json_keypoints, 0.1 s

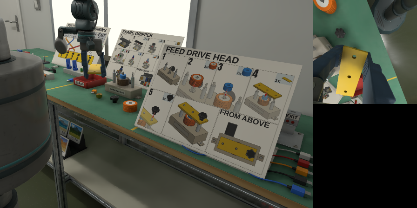R 439 109 110, 0 0 -100, -72 70 0, 52. Base. Camera -149 -643 364, 77 53 -37, 59 -81 6
{"arm": {"points": [438.7, 108.6, 230.4, 464.9, 83.5, 110.5, 413.2, 133.6, 110.3]}, "base": [0.0, 0.0, 0.000]}

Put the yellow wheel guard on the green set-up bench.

{"arm": {"points": [422.9, 121.8, 224.1, 442.9, 98.9, 103.8, 403.4, 147.4, 104.3]}}
